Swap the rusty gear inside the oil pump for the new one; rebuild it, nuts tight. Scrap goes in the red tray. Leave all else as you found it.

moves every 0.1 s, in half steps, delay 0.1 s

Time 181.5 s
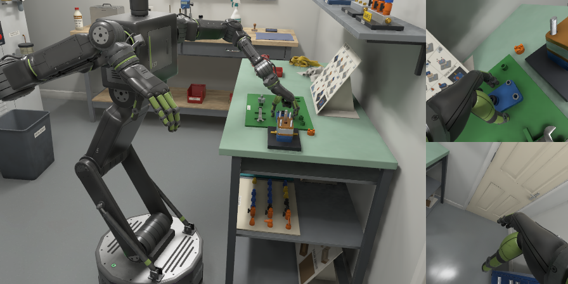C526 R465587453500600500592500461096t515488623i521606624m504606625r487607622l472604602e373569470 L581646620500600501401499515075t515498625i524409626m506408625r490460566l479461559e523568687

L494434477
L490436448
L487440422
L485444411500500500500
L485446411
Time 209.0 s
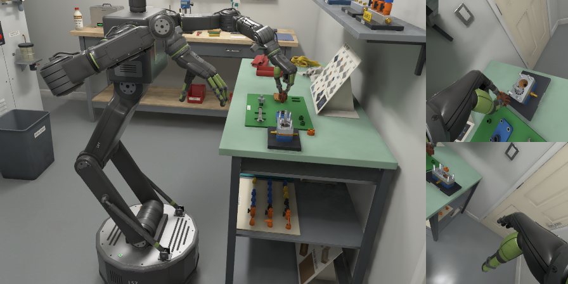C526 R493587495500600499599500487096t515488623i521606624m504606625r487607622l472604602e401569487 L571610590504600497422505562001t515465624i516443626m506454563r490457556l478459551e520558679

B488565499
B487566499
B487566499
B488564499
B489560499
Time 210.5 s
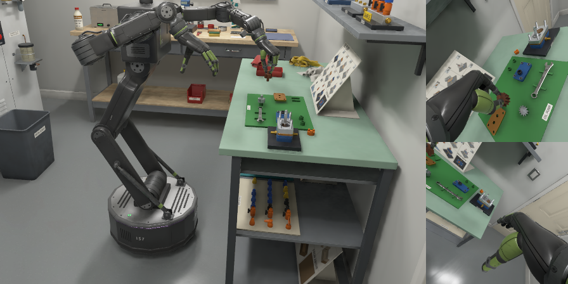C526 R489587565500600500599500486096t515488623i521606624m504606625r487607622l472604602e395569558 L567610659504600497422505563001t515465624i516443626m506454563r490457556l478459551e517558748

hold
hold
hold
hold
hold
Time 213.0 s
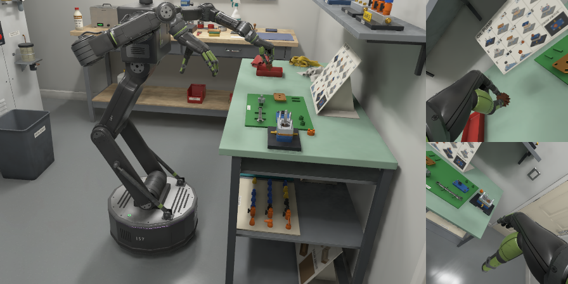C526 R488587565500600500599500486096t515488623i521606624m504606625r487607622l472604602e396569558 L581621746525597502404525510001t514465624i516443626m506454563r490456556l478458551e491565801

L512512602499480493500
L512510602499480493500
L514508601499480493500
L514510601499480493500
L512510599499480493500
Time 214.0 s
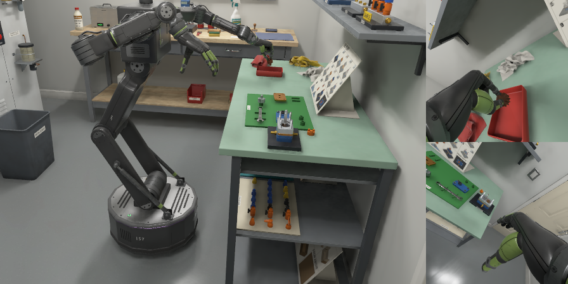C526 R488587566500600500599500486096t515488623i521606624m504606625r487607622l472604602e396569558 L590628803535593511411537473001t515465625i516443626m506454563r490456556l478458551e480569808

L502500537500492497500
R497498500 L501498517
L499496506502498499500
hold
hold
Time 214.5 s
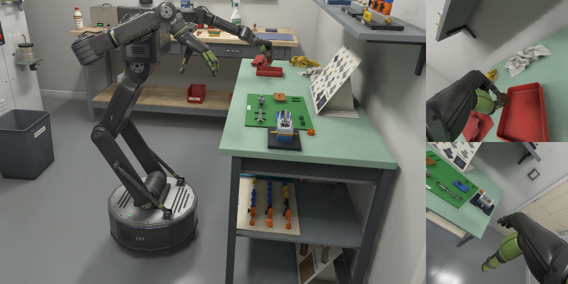C526 R488587566500600500599500486096t515488623i521606624m504606625r487607622l472604602e396569558 L591629811536592513413539469001t515465625i516443626m506454563r490456556l478458551e480570808

hold
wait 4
L497496497
hold
hold
hold
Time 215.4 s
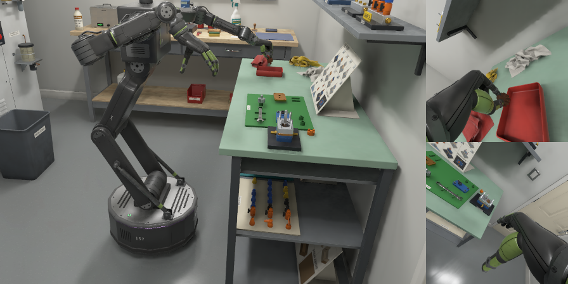C526 R488587566500600500599500486096t515488623i521606624m504606625r487607622l472604602e396569558 L591629810536592514413539468001t515465625i516443626m506454563r490456556l478458551e480570808

L497506484499500498500
L494516468
L494524468
L496528480
L495534488
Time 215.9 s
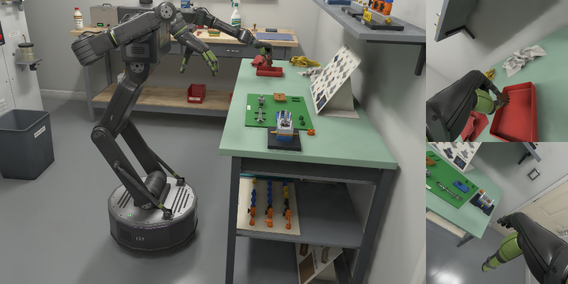C526 R488587566500600500599500486096t515488623i521606624m504606625r487607622l472604602e396569558 L591632805537592513414539468001t515465625i516443625m506454563r490456556l478458551e481572808

L497534497
L497530500
L497524500
L497512500
hold
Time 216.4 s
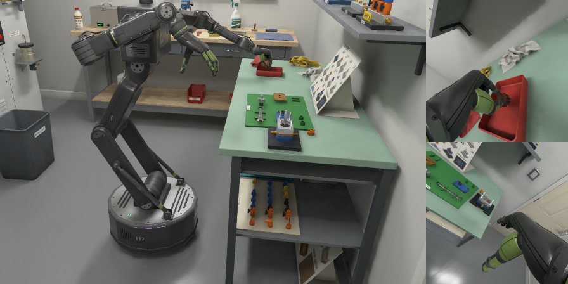C526 R488587566500600500599500486096t515488623i521606624m504606625r487607622l472604602e396569558 L590642804537592513414539468001t515465625i516443625m506454563r490456556l478458551e483576806

hold
Lt502490497i502510496
Lt501497499i501503499
Lt500501500i500499500
Lt500503500i499497500
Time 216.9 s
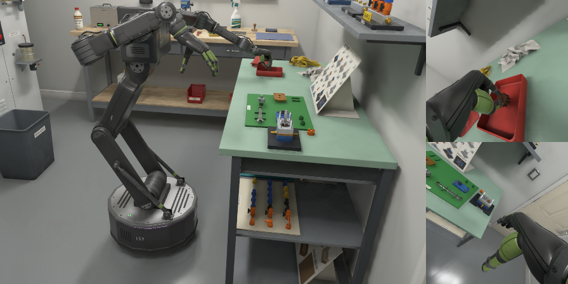C526 R488587566500600500599500486096t515488623i521606624m504606625r487607622l472604602e396569558 L590642804537592513414539468002t515465625i516443625m506454563r490456556l478458551e483576806

Lt500505500i499495500
L498498501t500509500i499490500m500502504r500502503l501502503
Lt500507500i499492500m500501504r500501503l500501503
Lt500503500m500500505r500501505l500501504
Li500499500m500500503r500501503l500501502
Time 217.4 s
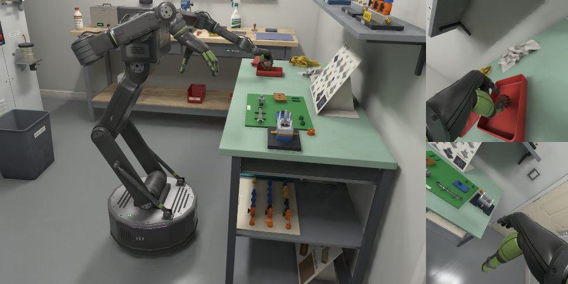C526 R488587566500600500599500486096t515488623i521606624m504606625r487607622l472604602e396569558 L590642804537592513414539468015t514474625i515434626m506456566r490458558l478459553e483576805

Lm500502505r500503504l501502504
Lr500502504
Lm500500505r500500504l501500504
Lm500500502r500500502l500500502
Lm500499502r500500502l500500501
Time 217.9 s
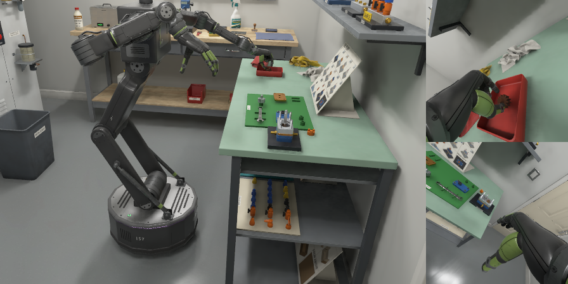C526 R488587566500600500599500486096t515488623i521606624m504606625r487607622l472604602e396569558 L590642804537592513414539468015t514475625i515432626m507457572r490460564l479461558e483576805

Lr500500501
L497494500
L497474500
L499450498e492472509
L496432483498504501500
L489428459500508503500
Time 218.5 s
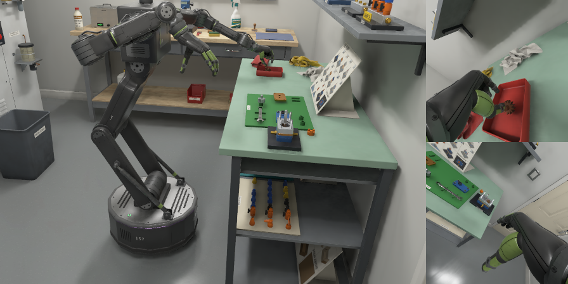C526 R488586566500600500599500486096t515488623i521606624m504606625r487607622l472604602e395569558 L590633802537592512413539469015t514474625i515432626m507457574r490460566l478461559e481572807

L484454430499510506500
L480482407501514507500
L479498397501516507500
L479500397501516507500e515496490
L478502399499516508500e524492485
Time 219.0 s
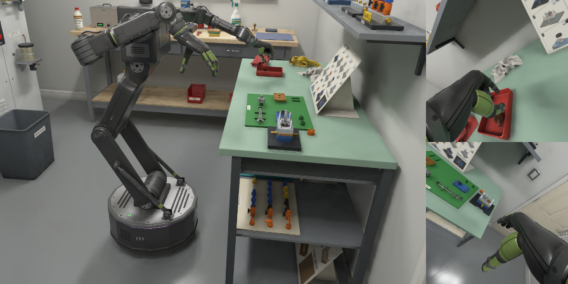C526 R488587566500600500599500486096t515488623i521606624m504606625r487607622l472604602e396569558 L586628781533594509408534479015t515474625i515432626m507457574r490460566l478461559e481570808

L478500399499516508500
L477502397499516508500
L478500399501516507500
L478502399501516507500
L478500399499516508500e537502466
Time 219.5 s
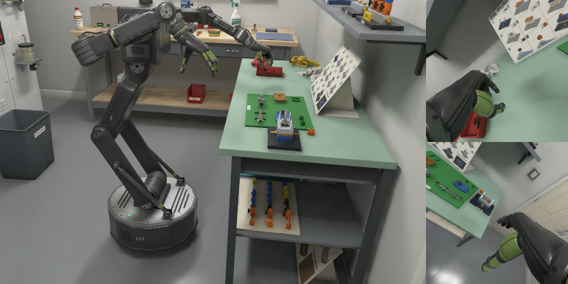C526 R488587565500600500599500486096t515488623i521606624m504606625r487607622l472604602e396569558 L580628753527596505404528493015t515474625i515432626m507457574r490460566l478461559e488570803

L478500399499516508500e540500461
L478500399501516507500e542500457
L478502399499516508500e541500455
L478498399498516507500e541500450
L478500399499516506500e542500444
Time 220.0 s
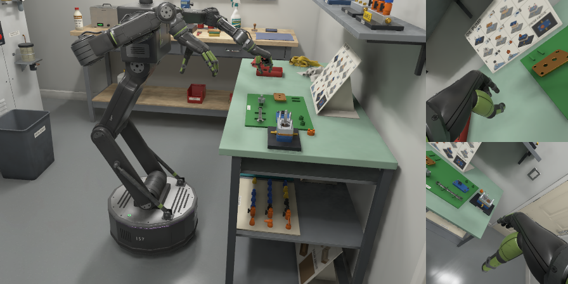C526 R488587565500600500599500486096t515488623i521606624m504606625r487607622l472604602e395569558 L574629725520598501402520508015t515474625i515432626m507457574r490460566l478461559e499570792

L479502400501516507500
L479500400499516508500
L479500400499516508500
L478502399499516506500e533504431
L478502399499516506500e531500428
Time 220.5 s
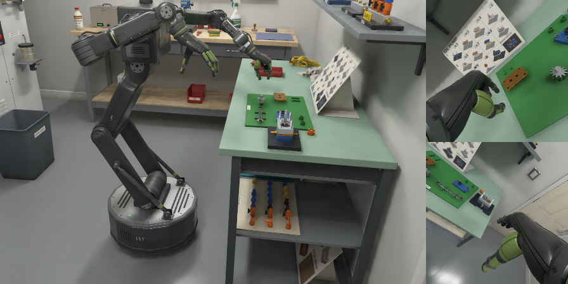C526 R488587565500600500599500486096t515488623i521606624m504606625r487607622l472604602e395569558 L567630694513599499404513524015t515474625i515432626m507457574r490460566l478461559e511571772

L479500400501516507500e527502426
L479498400499516508500e522502424
L479500406498514507500e518502425
L481500414499512506500e514502426
L486500439500510503500e508502447
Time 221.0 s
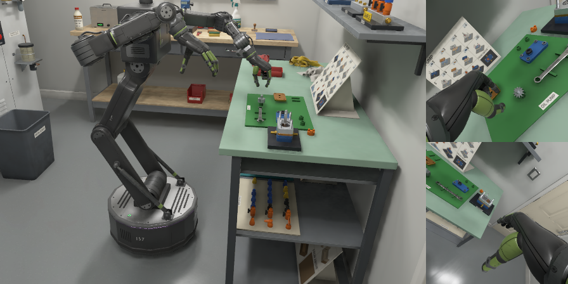C526 R488587565500600500599500486096t515488623i521606624m504606625r487607622l472604602e396569558 L562631667506600498407506537015t515474625i515432626m507457574r490460566l478461559e516571752

L490496464498506501500
L494498484
hold
L498498501500502500500
hold
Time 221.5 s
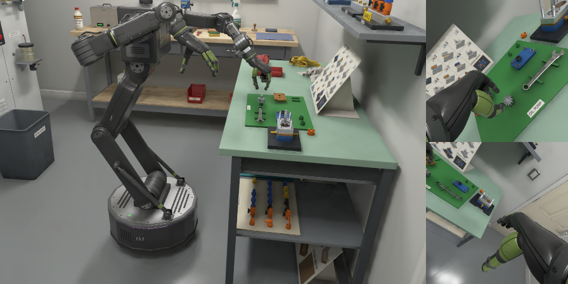C526 R488587565500600500599500486096t515488623i521606624m504606625r487607622l472604602e396569558 L560631662505600498409505540015t515474625i515432626m507457574r490460566l478461559e517571748

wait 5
L498498504
hold
L498498504
hold
hold
L501514502
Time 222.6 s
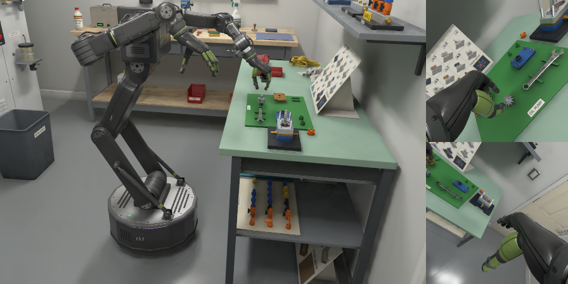C526 R488587565500600500599500486096t515488623i521606624m504606625r487607622l472604602e395569558 L560631662505600498409505540015t515474625i515432626m507457574r490460566l478461559e517571748

L504530499500498500500
L504532499
L500524500
L498520501
L497516503
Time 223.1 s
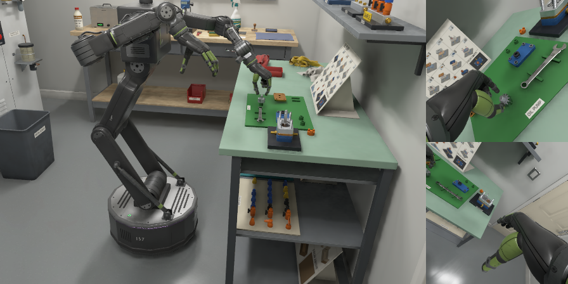C526 R488587565500600500599500486096t515488623i521606624m504606625r487607622l472604602e395569558 L561638661505600498408505540015t515474625i515432626m507457574r490460566l478461559e516575746

L498508504
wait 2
L498498501
Lt500494500i500505500
hold
Lt500494500i500506500
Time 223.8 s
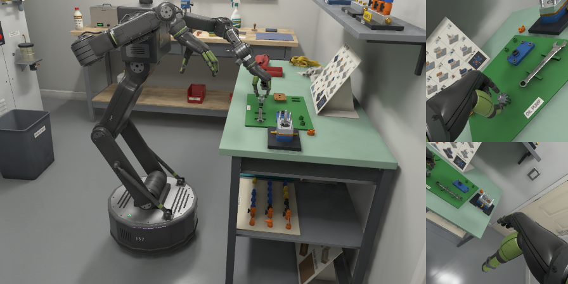C526 R488587565500600500599500486096t515488623i521606624m504606625r487607622l472604602e395569558 L561640662505600498408505539011t515472625i515435626m507457574r490460566l478461559e516577746

Lt500494500i500506500
Lt501494500i501506500
Lt501494500i501506500
Lt500498499i500502499
Lt500494498i501507498m500500499r500500499
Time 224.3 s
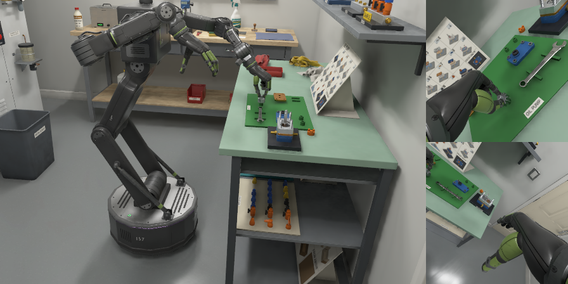C526 R488587565500600500599500486096t515488623i521606624m504606625r487607622l472604602e395569558 L561640662505600498408505539001t515465625i516441626m507457574r490460566l478461559e516577746

Lt501489496i502511496m500500497r500500497l501500498
Lt501486495i502514495
Lm500500497r500500497l501499497
Li502514495m500500497r500500497
Lm500500497r500500497l501500498
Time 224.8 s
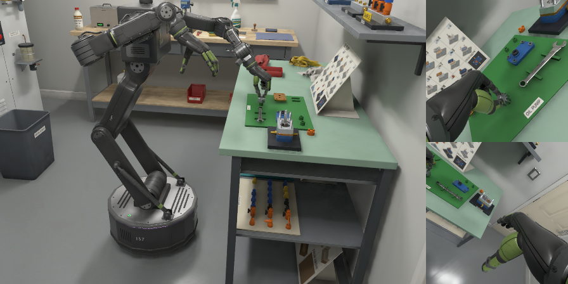C526 R488587565500600500599500486096t515488623i521606624m504606625r487607622l472604602e395569558 L561640662505600498408505539000t515464624i516442626m507456571r490460563l479460557e516577746

Lm500500497r500500497l500500498
hold
Lm500500497r500499497l500500498
L497486503
L497476503m500500497r500499498l500499498
L500470503
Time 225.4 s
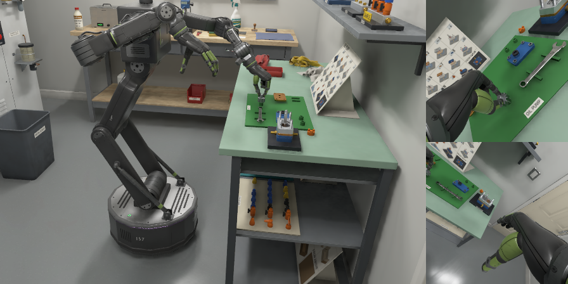C526 R488587565500600500599500486096t515488623i521606624m504606625r487607622l472604602e395569558 L561638662505600498408505539000t515464624i516442626m507456565r490459558l479460553e516576746

L500466503m500499498r499499498
L500454503e504472499
L497446503t502486495m500499498r500499499l500499499e504466502
L498452501e503472500
L498466501
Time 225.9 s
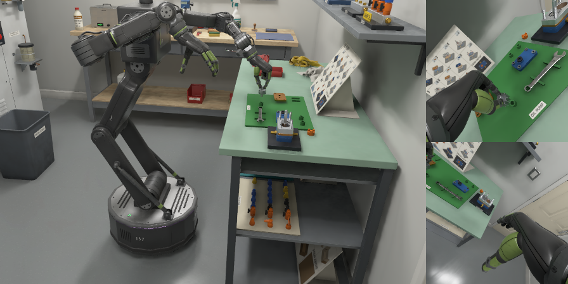C526 R488587565500600500599500486096t515488623i521606624m504606625r487607622l472604602e395569558 L561628662505600498408505540000t514464624i516442626m507455563r490458556l478459551e517571747

L498482501
L497492503
hold
L500494503
hold
hold
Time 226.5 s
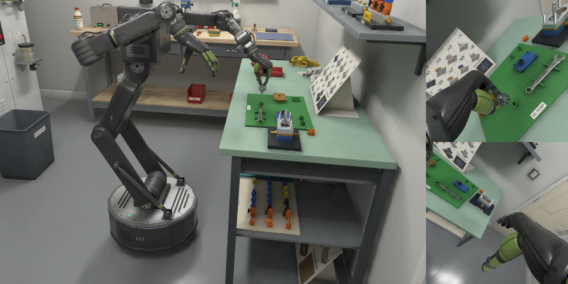C526 R488587565500600500599500486096t515488623i521606624m504606625r487607622l472604602e395569558 L562625662505600498408505540000t514464624i516442626m507455562r490458556l478458551e517568748

Lt503487496r499499500
L497498503
hold
hold
L498478501
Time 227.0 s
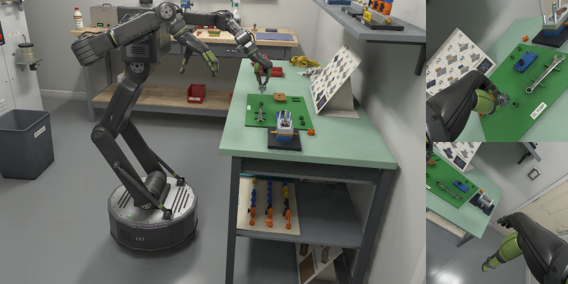C526 R488587565500600500599500486096t515488623i521606624m504606625r487607622l472604602e395569558 L561625662505600498408505540001t515464624i516443626m507455562r490457556l478458551e517568748

L498456501
L498434501
L497422503
L497420503e500456497
L498428504e499458498
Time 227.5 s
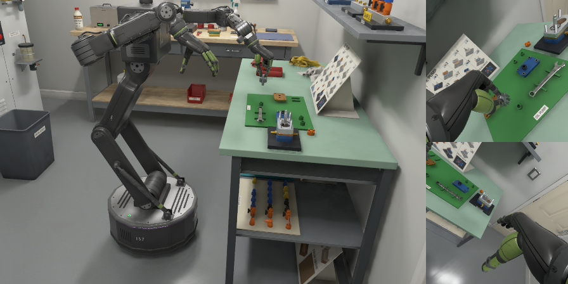C526 R488587565500600500599500486096t515488623i521606624m504606625r487607622l472604602e395568558 L561611661505600498408505540001t515464624i516443626m507455562r490457556l478458551e517560748

L500446503
L498464504
L497480503
hold
hold
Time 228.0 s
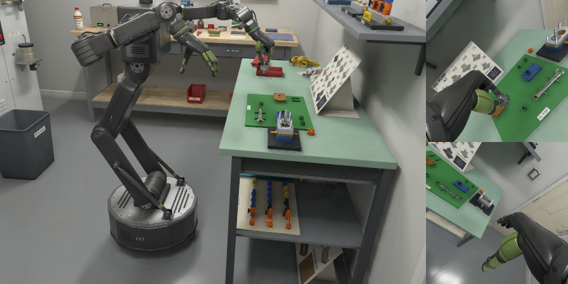C526 R488587565500600500599500486096t515488623i521606624m504606625r487607622l472604602e395569558 L561601662505600498408505540001t515464624i516443626m507455562r490457556l478458551e517556748

L498496501
B501496500
B503489500
B506481500
B508473500
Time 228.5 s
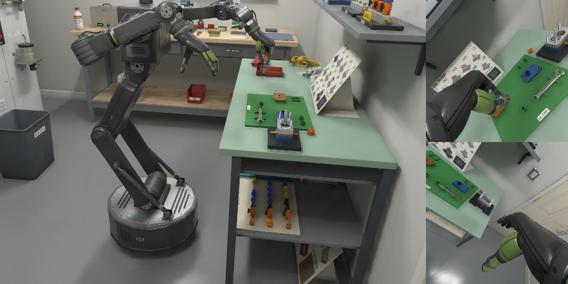C526 R489586563500600499599500486096t515488623i521606624m504606625r487607622l472604602e396569554 L562601660505600497408505540001t515464624i516443625m507455562r490457556l478458551e518556743

B509465501
B511459501
B513454500
B514450500
B515447501
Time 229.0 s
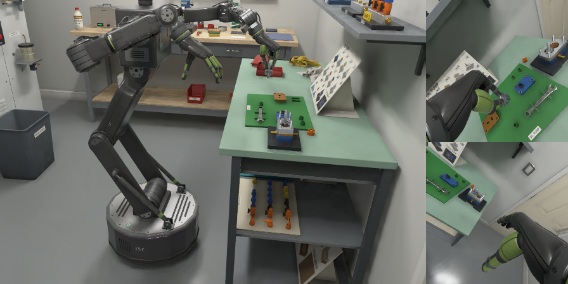C526 R491587543500600500599500486096t515488623i521606624m504606625r487607622l472604602e399569536 L564601640505600498408505540001t515464624i516443626m507455562r490457556l478458551e520556726

B516444501
B516442501
B516443500
B516444500
B515446501
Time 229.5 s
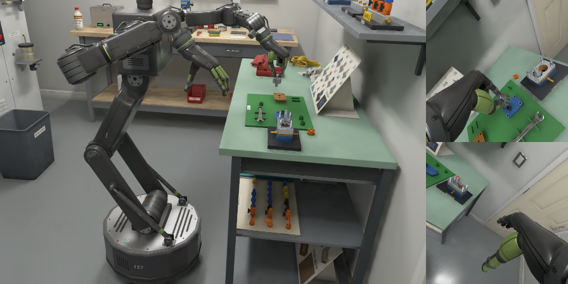C526 R496587509500600500599500486096t515488623i521606624m504606625r487607622l472604602e404569499 L569601605505600498408505539001t515464624i516443626m507455562r490457556l478458551e525556689

B514450501
B513455500
B511460500
B509466501
B508473501
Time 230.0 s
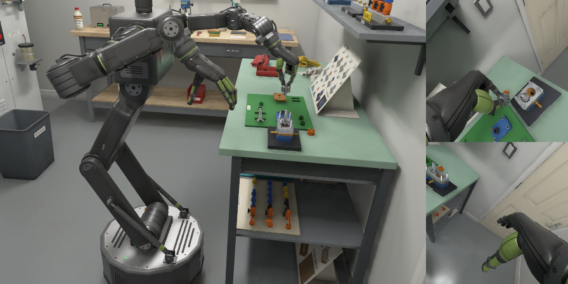C526 R500587483500600500599500487096t515488623i521606624m504606625r487607622l472604602e407569474 L573601580505600498408505539001t515464624i516443626m507455562r490457556l478458551e528556666

B506480500
B503488500
hold
hold
hold
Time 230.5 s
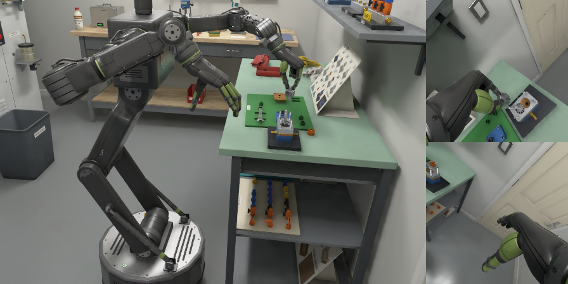C526 R501587476500600500599500487096t515488623i521606624m504606625r487607622l472604602e408569468 L574601572505600498408505539001t515464624i516443626m507455562r490457556l478458551e528556660

L498498501
hold
hold
hold
hold
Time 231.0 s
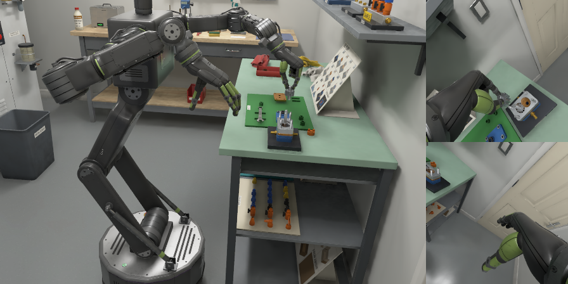C526 R501587476500600500599500487096t515488623i521606624m504606625r487607622l472604602e408569469 L574601573505600498408505539001t515464624i516443626m507455562r490457556l478458551e528556659

hold
L495506497500508500500
L494516487500518500500
L493524480500524500500
L492530478500528500500
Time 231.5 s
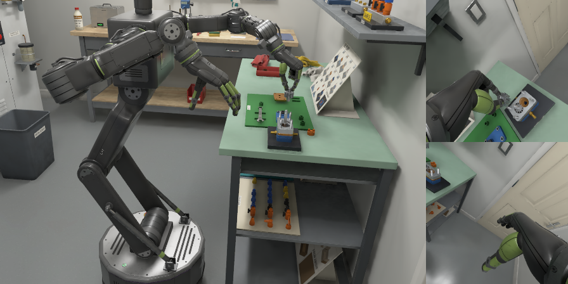C526 R501587476500600500599500487096t515488623i521606624m504606625r487607622l472604602e408569469 L573603572505600498411505545001t515464624i516443626m507455562r490457556l478458551e528557659

L492542481500526500500
L491550486498520501500
L495542494498512501500
L498528501
L498512504499500498500
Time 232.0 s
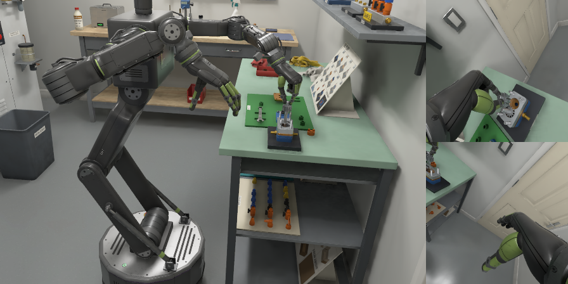C526 R501587476500600500599500487096t515488623i521606624m504606625r487607622l472604602e408569469 L572615566503600497421505562001t515464624i516443626m507455562r490457556l478458551e529565658

L497502503
hold
L497498503
hold
hold
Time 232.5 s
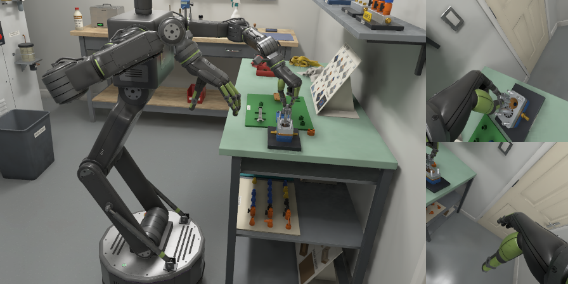C526 R501587476500600500599500487096t515488623i521606624m504606625r487607622l472604602e408569469 L572616566504600497421505562001t515464624i516443625m507455562r490457556l478458551e529566658

hold
L500512500500496500500
L500530500500492500500e499510490
L498536501
L500532503
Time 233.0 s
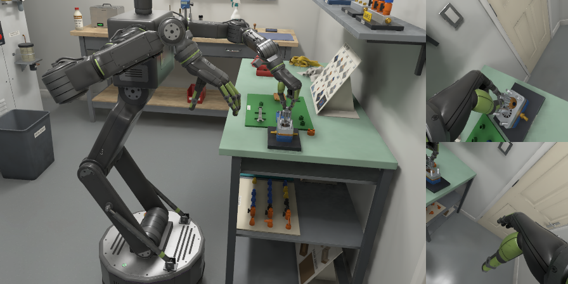C526 R501587476500600500599500487096t515488623i521606624m504606625r487607622l472604602e408568469 L572621566504600497419505559001t515464624i516443625m507455562r490457556l478458551e529568657

L500528503
L497522503
L497510503
L497502503
hold
